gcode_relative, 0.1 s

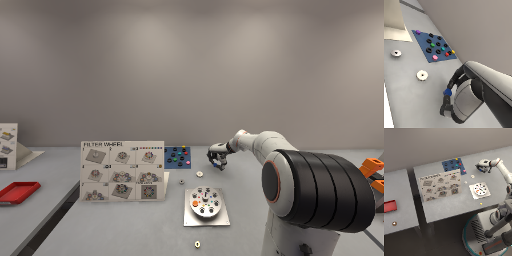R 633 -9 41, 1 0 -100, 84 54 1, 10, tips 24 44 154, 25 86 157, 9 64 89, -15 61 80, -31 60 73. Base. Camera 33 154 629, 88 -2 -47, -3 -100 0

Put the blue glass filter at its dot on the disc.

G91 G1 X-23.5 Y4.7 Z5.1 A0.0 B0.0 C0.0 S0.0
